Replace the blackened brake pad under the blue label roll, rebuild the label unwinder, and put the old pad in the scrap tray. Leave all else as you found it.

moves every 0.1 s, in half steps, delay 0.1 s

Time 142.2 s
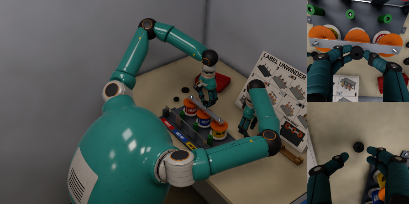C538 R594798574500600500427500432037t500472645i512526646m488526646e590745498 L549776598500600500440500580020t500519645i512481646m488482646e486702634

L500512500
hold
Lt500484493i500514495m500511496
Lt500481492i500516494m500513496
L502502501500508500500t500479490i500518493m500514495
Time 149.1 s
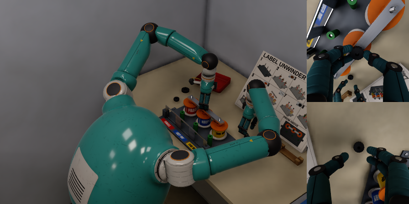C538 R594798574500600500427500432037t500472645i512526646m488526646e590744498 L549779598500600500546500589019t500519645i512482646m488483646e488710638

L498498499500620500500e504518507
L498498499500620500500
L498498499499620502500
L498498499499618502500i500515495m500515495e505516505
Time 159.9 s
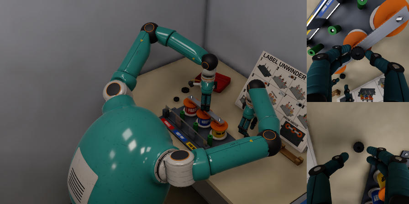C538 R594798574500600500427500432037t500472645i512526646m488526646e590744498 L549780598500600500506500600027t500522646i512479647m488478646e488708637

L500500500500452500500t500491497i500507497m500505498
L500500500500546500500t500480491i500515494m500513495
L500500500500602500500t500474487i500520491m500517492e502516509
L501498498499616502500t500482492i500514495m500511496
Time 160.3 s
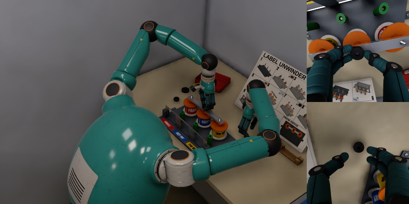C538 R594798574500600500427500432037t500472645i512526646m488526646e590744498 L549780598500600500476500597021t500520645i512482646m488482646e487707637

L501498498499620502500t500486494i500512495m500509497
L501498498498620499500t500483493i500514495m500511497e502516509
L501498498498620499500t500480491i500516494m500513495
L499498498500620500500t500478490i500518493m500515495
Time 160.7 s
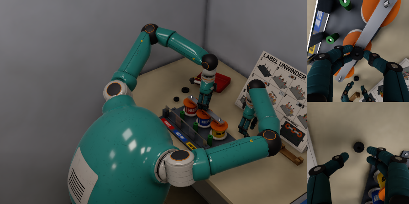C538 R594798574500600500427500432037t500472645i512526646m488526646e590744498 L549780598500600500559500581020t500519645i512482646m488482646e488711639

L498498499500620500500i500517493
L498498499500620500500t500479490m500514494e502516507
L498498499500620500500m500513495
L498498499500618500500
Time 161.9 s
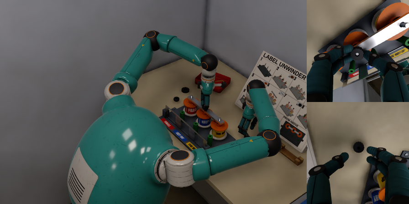C538 R594798574500600500427500432037t500472645i512526646m488526646e590745498 L549780597500600500484500401019t500519645i512483646m488482646e490723643

L502498501500618500500e501512504
L504498501500620500500
L504498501500620500500
L504498501500618500500t500480491i500515494e503514503
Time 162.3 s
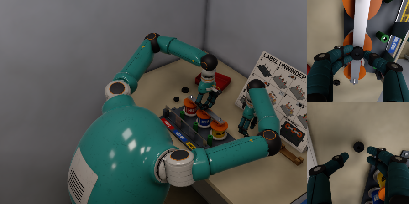C538 R594798574500600500427500432037t500472645i512526646m488526646e590744498 L549780597500600500413500450019t500519645i512483646m488483646e491726644

L504498499500620500500t500491497i500507498m500506498
L504498499500618500500t500501500i500499500m500499500
L502498499498584499500t500501500i500498500m500498500
L502498499498536499500t500502500i500497500m500496500
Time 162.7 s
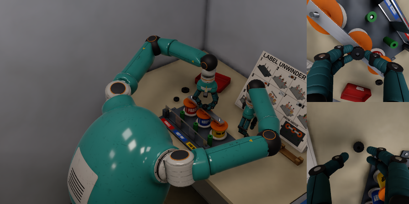C538 R594798574500600500427500432037t500472645i512526646m488526646e590744498 L549780598500600500406500535021t500521645i512482646m488483646e492730645

Lt500502499i500496500m500496500
Lt500502499i500496500m500496500
L500502500501498502500
L500500500501464502500t500501500e498490499
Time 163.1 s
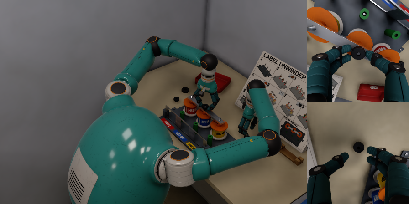C538 R594798574500600500427500432037t500472645i512526646m488526646e590744498 L549780598501600500413501550029t500525645i512478646m488478646e492731645

L500500500500416500500i500498500
L500498500501388498500i500498500m500498500e496484499
L500500500501382498500t500501501m500498501
Re501500498 L500500500500382500500e495480496
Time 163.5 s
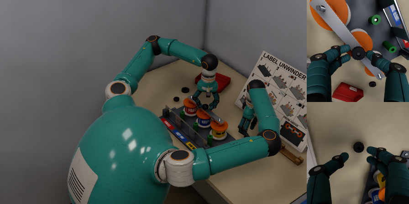C538 R594798574500600500427500432037t500472645i512526646m488526646e590744498 L549780598500600500400500500032t500525645i512476646m488477646e492728644

L500500500500382500500i500499500
L500498500500380500500
L500500500501380498500e495482496
L499500502501380498500
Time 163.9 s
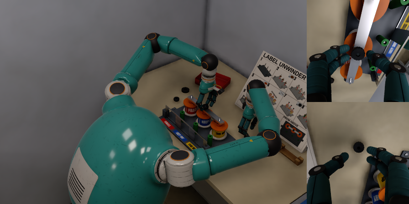C538 R594798574500600500427500432037t500472645i512526646m488526646e590744498 L549780597500600500437500422034t500526646i512475646m488475647e491725644

L498498499500380500500
L498500499500382500500e497484495
L500500500500382500500
L500500500500380500500
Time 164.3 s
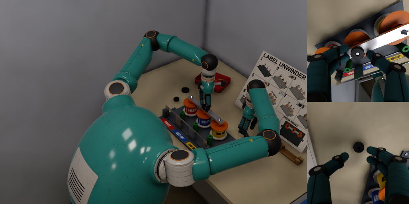C538 R594798574500600500427500432037t500472645i512526646m488526646e590744498 L549780597500600500521500402034t500526646i512475646m488475647e490721643

L500500500500380500500e498482493
L500500500502382501500
L502500501502380499500
L500500500501380498500e496480493
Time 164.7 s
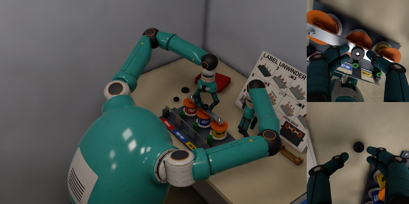C538 R594798574500600500427500432037t500472645i512526646m488526646e590744498 L549780597500600500589500454034t500526646i512475646m488475647e489718642

L499500502500380500500t500498500i500501500m500502500
L500498500500380500500t500495500i500504500m500505500
L500500500500380500500t500495500m500505500e494478492
L500500500501380498500t500495500i500504500m500505500
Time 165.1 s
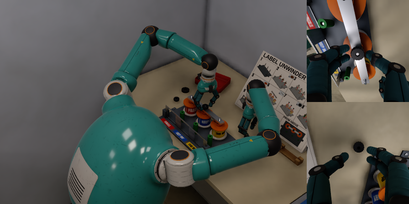C538 R594798574500600500427500432037t500472645i512526646m488526646e590744498 L549780598500600500591500541031t500524646i512476646m488477647e489714640

L500500500500384500500t500496500i500504500m500504500
L498500499500448500500t500500499i500504500
L500500500500540500500t500490497i500506499m500506498
L500500500500596500500t500478491i500513495m500515494e503512505
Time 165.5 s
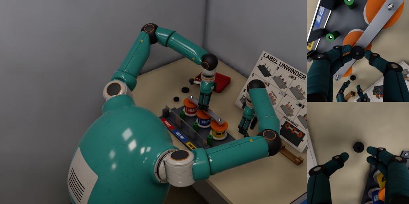C538 R594798574500600500427500432037t500472645i512526646m488526646e590744498 L549780597500600500543500590024t500522646i512480646m488481647e488711639

L500500500500610500500t500471486i500519492m500520491
L498500499500612500500t500475487i500517492m500518492
L498500499499612502500t500477489i500517493m500518493
L498498499499610502500t500478491i500515495m500517494e505516505
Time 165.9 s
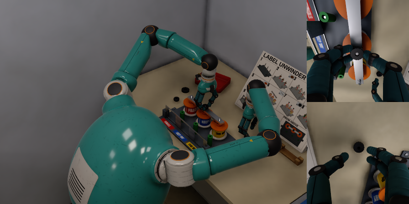C538 R594798574500600500427500432037t500472645i512526646m488526646e590744498 L549780598501600500594500535019t500519645i512482646m488483646e488714641

L498498499500612500500
L498500499500612500500e501510504
L498500501500610500500t500479491m500516494
L499500502500610500500t500481492i500513495m500514495
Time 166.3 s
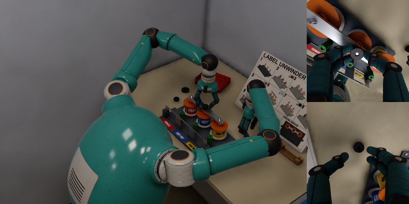C538 R594798574500600500427500432037t500472645i512526646m488526646e590744498 L549780597500600500589500454020t500519645i512482646m488483646e489718642

L499500502500612500500t500482492m500513495
L499500502500612500500t500482493i500512496e503516505
L499500502500612500500t500483493i500511496
L501500502500610500500m500512496
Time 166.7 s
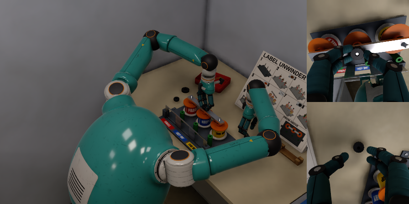C538 R594798574500600500427500432037t500472645i512526646m488526646e590744498 L549780597500600500526500404020t500519645i512482646m488483646e490721643

L501500502500610500500e504510501
L501500502500610500500
L502500501500612500500
L504500501500602500500
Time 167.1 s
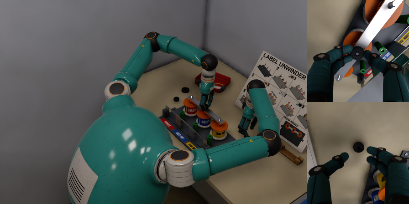C538 R594798574500600500427500432037t500472645i512526646m488526646e590745498 L549780597500600500447500415020t500519645i512482646m488482646e490724644

L504500501500592500500e504510501
L504500501500586500500
L504500499500584500500
L504500499500560500500
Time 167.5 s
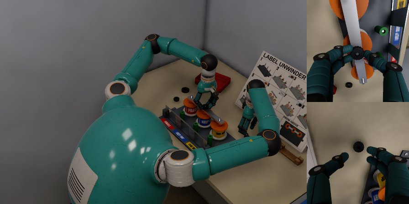C538 R594798574500600500427500432037t500472645i512526646m488526646e590744498 L548780598500600500404500471020t500520645i512482646m488483646e491727644

hold
L504500499498506499500
hold
hold
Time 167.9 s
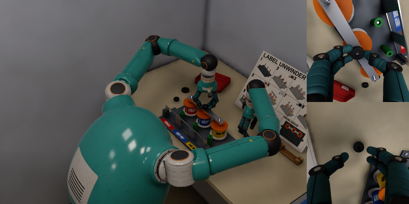C538 R594798574500600500427500432037t500472645i512526646m488526646e590744498 L548780598500600500400500497020t500520645i512482646m488483646e491729645

L500500500500500500500
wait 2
Lt500481493i500513496
L502500499
Lt500490497i500507498m500506498
L505500497t500500499i500501500m500501500
Lt500501500i500498500m500498500
Lt500502500i500497500m500497500
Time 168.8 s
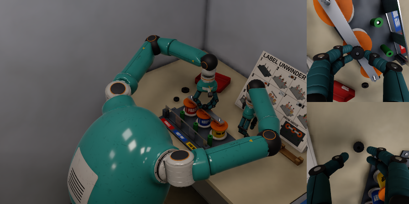C538 R594798574500600500427500432037t500472645i512526646m488526646e590744498 L549780598500600500400500497022t500521646i512481646m488483646e491729645

L501486498501486498500t500502500i500495500m500496500
L499462502501458498500t500506499i500493500m500491500
L495448509500432500500t500506499
L488450520500416500500t500504500
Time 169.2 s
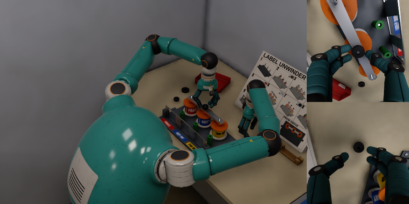C538 R594798574500600500427500432037t500472645i512526646m488526646e590744498 L549776598501600500401501483031t500525646i512476646m488478646e491727644

L480464536500408500500t500500501i500499500m500499500e462470508
L469484552500404500500t500499500e445480518
L462502564500404500500e435492524
L456514571500404500500e427500525
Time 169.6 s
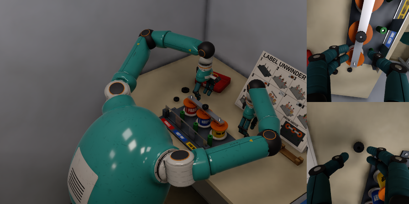C538 R594798574500600500427500432037t500472645i512526646m488526646e590744498 L545768605501600500434500425038t500528646i512473646m488473646e483721646

L455516575500404500500
L452520576500404500500
L454518577502404501500
L454518577501404502500
